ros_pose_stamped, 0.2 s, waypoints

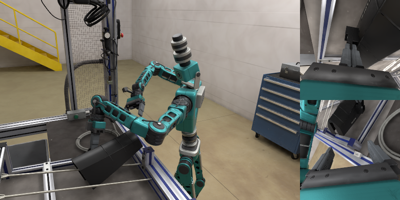R 288 307 170, -19 85 -49, 88 -7 -47, 94. L 362 582 120, -3 39 -92, -78 56 27, 6. Camera -155 1330 702, 30 -88 -37, -94 -33 3
right_pose: {position: {x: 0.2882, y: 0.3074, z: 0.1702}, orientation: {x: -0.704, y: -0.499, z: -0.193, w: 0.467}}
right_gripper: {position: 0.0940}
left_pose: {position: {x: 0.3616, y: 0.5822, z: 0.1202}, orientation: {x: -0.428, y: 0.882, z: 0.186, w: 0.073}}
left_gripper: {position: 0.0056}

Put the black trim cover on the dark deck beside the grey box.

right_pose: {position: {x: 0.2879, y: 0.3077, z: 0.1707}, orientation: {x: -0.704, y: -0.499, z: -0.193, w: 0.468}}
left_pose: {position: {x: 0.3572, y: 0.5666, z: 0.1175}, orientation: {x: -0.484, y: 0.849, z: 0.208, w: 0.028}}
left_gripper: {position: 0.0047}
